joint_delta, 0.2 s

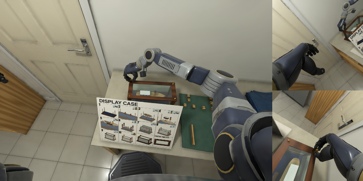R joints 26 65 -85 61 91 -53 -43, 576 -49 981, 0 0 -100, 36 93 0, 7, tips 15 36 123, 23 58 124, 6 57 122, -10 40 62, -21 40 56. L joints 94 67 -45 102 99 -94 -28, 376 411 1260, 18 -11 -98, -85 49 -21, 66, tips 15 -6 125, 21 -87 125, 4 -87 125, -12 -88 122, -27 -89 109. Torso joints 728. Base. Head -9 56. Camera 101 -10 1577, 55 -8 -83, -15 -99 0

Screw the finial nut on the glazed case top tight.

R532472478594292559824493t502514495i499496499m500498500r500500498l500501499 L497502499497499501500500t500500500i500500500m500500500r500500500l500499500 B500500500
